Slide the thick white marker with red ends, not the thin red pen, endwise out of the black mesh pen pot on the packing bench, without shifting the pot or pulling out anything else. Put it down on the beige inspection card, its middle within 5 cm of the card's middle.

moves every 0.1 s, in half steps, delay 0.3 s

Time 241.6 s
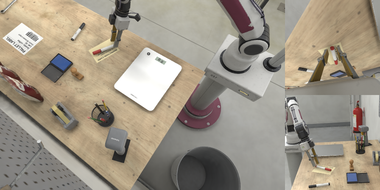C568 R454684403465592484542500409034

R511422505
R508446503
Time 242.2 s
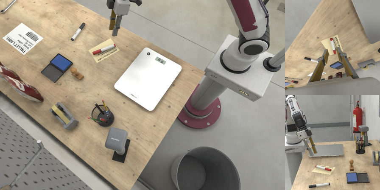C568 R456664404465592484542500409034

hold
hold
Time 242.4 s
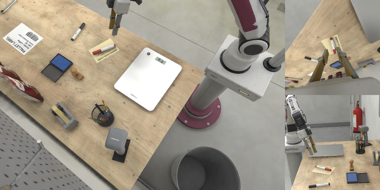C568 R456663404465592484542500409034

hold
hold
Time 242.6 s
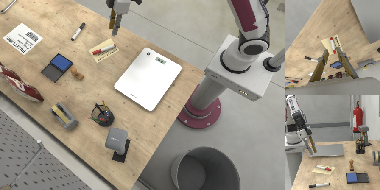C568 R456663404465592484542500409034

hold
hold
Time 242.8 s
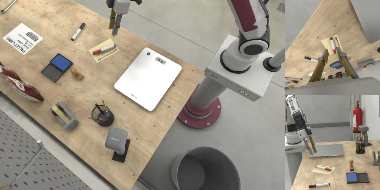C568 R456663404465592484542500409034

hold
hold
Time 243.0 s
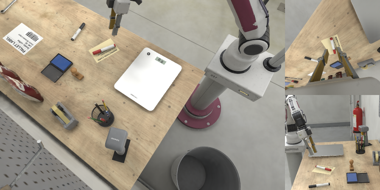C568 R456663404465592484542500409034

hold
hold
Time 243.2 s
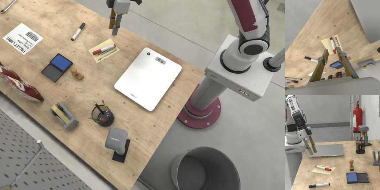C568 R456663404465592484542500409034

done
